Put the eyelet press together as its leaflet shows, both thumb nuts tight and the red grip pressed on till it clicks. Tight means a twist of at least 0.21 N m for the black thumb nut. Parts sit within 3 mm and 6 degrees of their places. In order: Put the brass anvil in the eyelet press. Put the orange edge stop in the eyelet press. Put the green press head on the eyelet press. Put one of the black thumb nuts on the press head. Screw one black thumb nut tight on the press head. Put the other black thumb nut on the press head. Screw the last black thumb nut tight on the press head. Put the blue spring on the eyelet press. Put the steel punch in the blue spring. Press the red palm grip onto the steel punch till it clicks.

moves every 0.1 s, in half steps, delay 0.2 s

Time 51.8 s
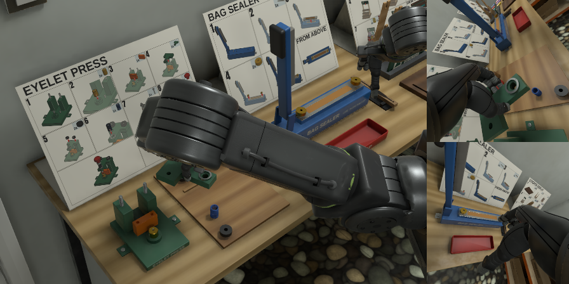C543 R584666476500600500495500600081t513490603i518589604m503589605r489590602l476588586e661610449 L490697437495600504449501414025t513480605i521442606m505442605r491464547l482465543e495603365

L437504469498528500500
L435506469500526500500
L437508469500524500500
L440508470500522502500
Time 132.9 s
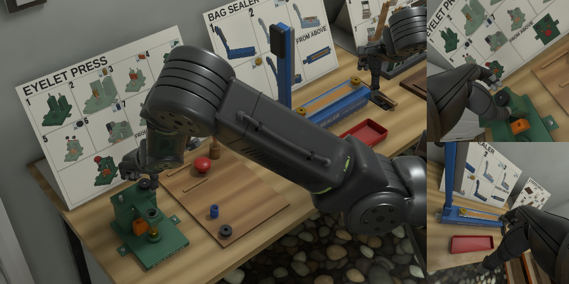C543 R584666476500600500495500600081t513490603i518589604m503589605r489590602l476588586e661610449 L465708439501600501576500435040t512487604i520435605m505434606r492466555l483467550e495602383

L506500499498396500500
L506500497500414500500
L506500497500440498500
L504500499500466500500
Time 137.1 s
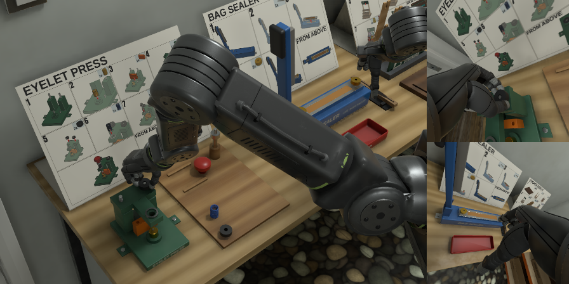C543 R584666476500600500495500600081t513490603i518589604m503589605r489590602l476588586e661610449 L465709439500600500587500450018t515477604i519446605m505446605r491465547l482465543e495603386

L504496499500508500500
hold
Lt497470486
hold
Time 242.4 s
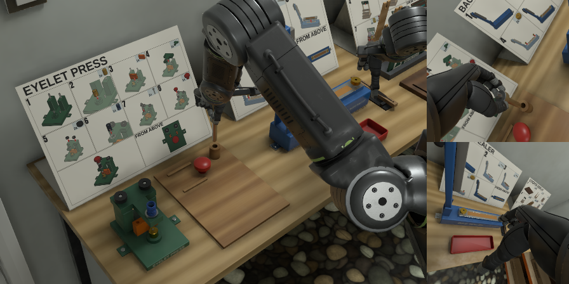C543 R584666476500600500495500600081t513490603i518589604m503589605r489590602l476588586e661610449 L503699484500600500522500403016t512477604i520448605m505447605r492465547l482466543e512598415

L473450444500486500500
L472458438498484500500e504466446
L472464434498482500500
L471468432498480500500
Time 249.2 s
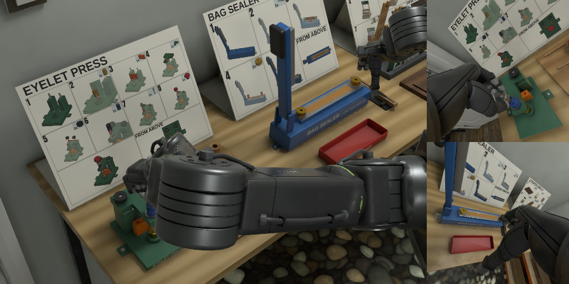C543 R584666476500600500495500600081t513490603i518589604m503589605r489590602l476588586e661610449 L470698421498600501574502433016t514477604i520448605m504448605r492464547l482465542e498611343

L502514498
L502512500
L502508500t501479493
hold
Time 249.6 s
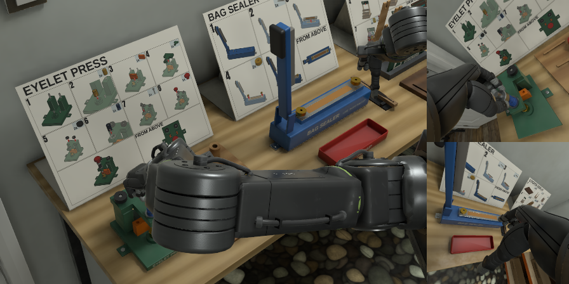C543 R584666476500600500495500600081t513490603i518589604m503589605r489590602l476588586e661610449 L470701421499600501574502433016t514477604i520448605m504448605r492464547l482465542e497613343

hold
hold
L502500498
hold
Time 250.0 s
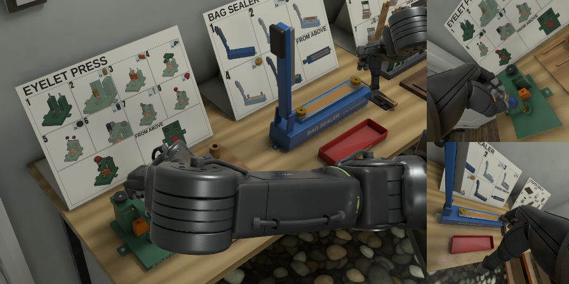C543 R584666476500600500495500600081t513490603i518589604m503589605r489590602l476588586e661610449 L470702421498600501574502433015t513477604i520448605m504448605r492464547l482465542e496614343

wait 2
L502498500t502484496i498510497m500506498
Lt500495499i499503499m500502499
Lt500501500i500499500m500499500
Li500499500m500499500
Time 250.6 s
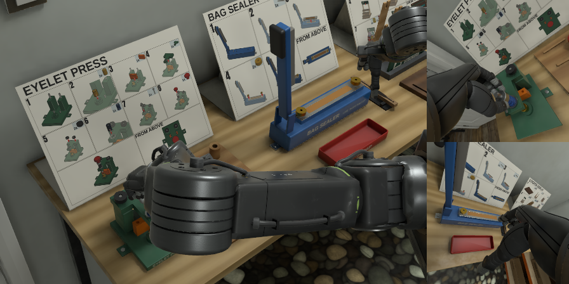C543 R584666476500600500495500600081t513490603i518589604m503589605r489590602l476588586e661610449 L470702421498600501574502433016t512477604i520448605m504448605r492464547l482465542e496614343

Lt500501500i500498500m500498500
Lt500502500i500498500m500498500
Lt500505500i500493500m500494500r500501501l500500501
Lt500509500i500490500m500490500l500501503
Lt500506500r500502505l500502505
Lm501495500r500501504l500501503
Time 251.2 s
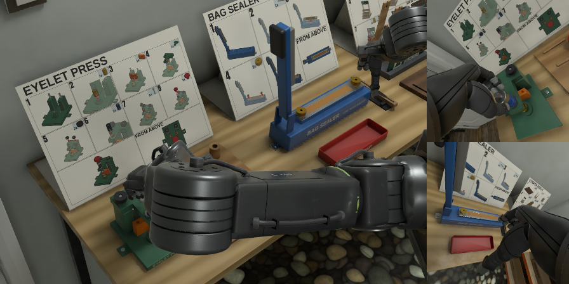C543 R584666476500600500495500600081t513490603i518589604m503589605r489590602l476588586e661610449 L470702421498600501574502433026t512482605i520442606m504442605r492464547l482465543e496614343

Ll501502503
Lr500502503l501501502
Lr500501503l501501502
hold
Ll500500501
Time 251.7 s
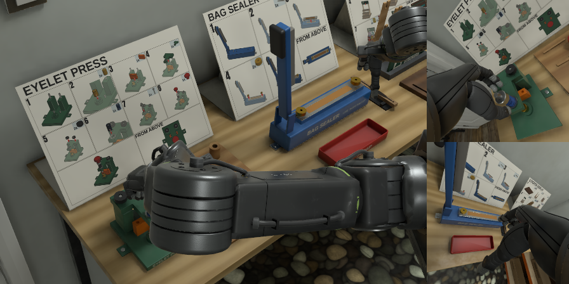C543 R584666476500600500495500600081t513490603i518589604m503589605r489590602l476588586e661610449 L470702421498600501574502433038t512486605i520436606m505436605r492466552l482468548e496614343

Lr500500501l500500501
hold
Lr500500501
Lr500499501l500499501
L502492498
L504482497
L504466497t501501500i499498500m500498500
L502448500
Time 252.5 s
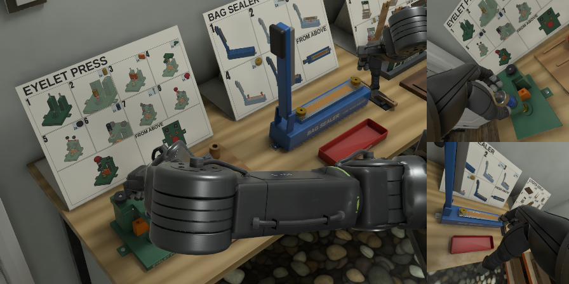C543 R584666476500600500495500600081t513490603i518589604m503589605r489590602l476588586e661610449 L470702421498600501574502433038t512487605i520435606m505436605r492466555l482467550e496614343

L506440509500500498500t500504500i500495500m500495500
L515444524t500504500
L526458540497500496500t500505500i500496500m500496500
L532478551t500503500
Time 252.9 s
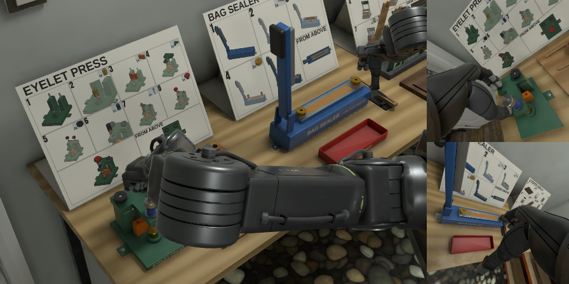C543 R584666476500600500495500600081t513490603i518589604m503589605r489590602l476588586e661610449 L470695421499600501574502433041t513488605i520433606m505433605r492466556l482467550e499609343

L535494557t500503500i500498500m500497500
L533504561m500498500
L532508561t500502500i500498500m500498500
L532512563
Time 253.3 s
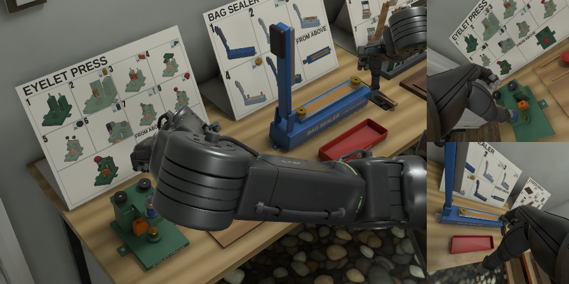C543 R584666476500600500495500600081t513490603i518589604m503589605r489590602l476588586e661610449 L475690429500600499574499433050t512492605i520429606m505429605r492466556l482467550e497608348

L532514561i500498500m500499500
L532516561t500501500m500499500
L531518559t500501500m500499500
L531520559t500501500m500499500
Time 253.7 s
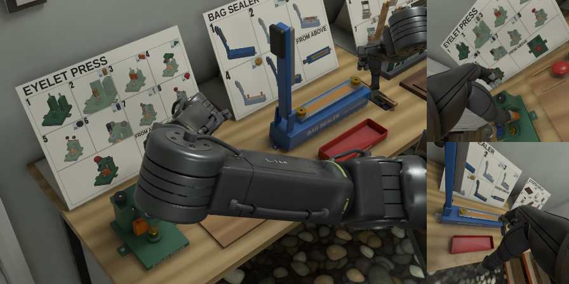C543 R584666476500600500495500600081t513490603i518589604m503589605r489590602l476588586e661610449 L480692440500600499574499433053t512494605i520427606m505427605r492466556l482467550e491615356

L531522557t500501500i500499500m500499500
L530524555
L530526555t500501500m500499500
L532528555
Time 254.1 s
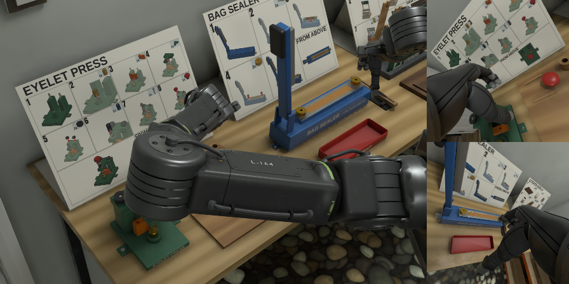C543 R584666476500600500495500600081t513490603i518589604m503589605r489590602l476588586e661610449 L485695450500600499574499433055t512495605i520426606m506426605r492466556l482467550e485625365

L532530555
L532532555
L530538552
L529542548
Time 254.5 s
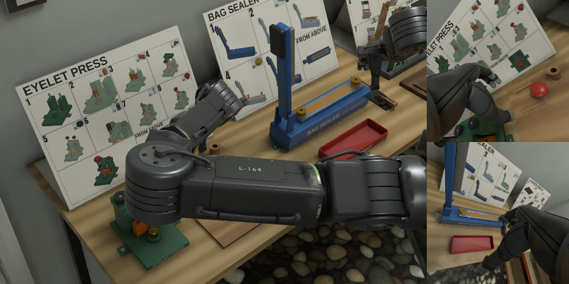C543 R584666476500600500495500600081t513490603i518589604m503589605r489590602l476588586e661610449 L489700460500600499574499433057t512495605i520426606m506426605r492466556l482467550e482639374

L526548540
L523552535502500502500
L517554525
L510552512
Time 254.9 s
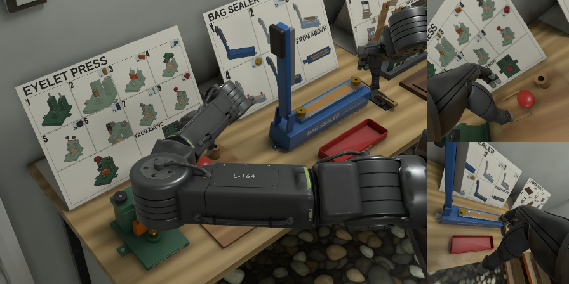C543 R584666476500600500495500600081t513490603i518589604m503589605r489590602l476588586e661610449 L494708469500600499574499433057t512495605i520426606m506426605r492466556l482467550e483653383

L505544503
L504534499
L504522497
hold
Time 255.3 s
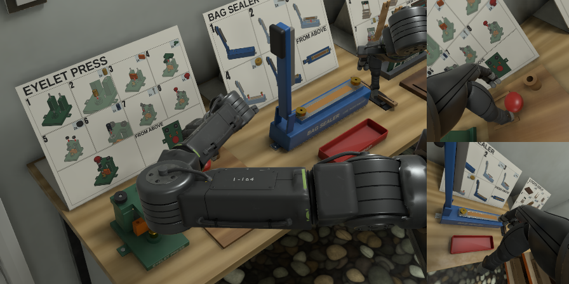C543 R584666476500600500495500600081t513490603i518589604m503589605r489590602l476588586e661610449 L496717472500600500574500433057t512495605i520426606m506426605r492466556l482467550e484661386

L502504498
L502500498
hold
hold
